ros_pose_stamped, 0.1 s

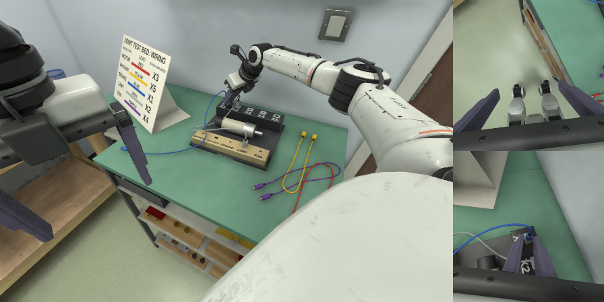R 686 -530 89, 57 0 -82, 0 -100 0, 21. L 373 -10 244, 0 0 -100, 0 -100 0, 128. Base. Head -40 44. Camera 134 -53 495, 55 -47 -69, -65 -76 0
right_pose: {position: {x: 0.6863, y: -0.5300, z: 0.0891}, orientation: {x: -0.953, y: 0.000, z: -0.302, w: 0.001}}
right_gripper: {position: 0.0206}
left_pose: {position: {x: 0.3734, y: -0.0101, z: 0.2444}, orientation: {x: 1.000, y: 0.000, z: 0.000, w: 0.000}}
left_gripper: {position: 0.1280}
base: {forward: 0.0000, left: 0.0000, turn_left: 0.000}
head: {pan: -0.702, tilt: 0.766}

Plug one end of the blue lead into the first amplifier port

right_pose: {position: {x: 0.6690, y: -0.5300, z: 0.1205}, orientation: {x: -0.953, y: 0.000, z: -0.303, w: 0.002}}
right_gripper: {position: 0.0276}
left_pose: {position: {x: 0.3729, y: -0.0101, z: 0.2450}, orientation: {x: 1.000, y: 0.000, z: 0.000, w: 0.000}}
